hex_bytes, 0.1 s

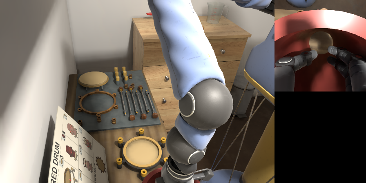R 102 597 297, 0 100 -1, 18 -1 -98, 25, tips 0 -19 175, 15 28 179, -15 30 178. Base. Camera 782, 2 58 81, 100 -3 0

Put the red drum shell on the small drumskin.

8008008008008008006F7800800800800800800800800800800800800
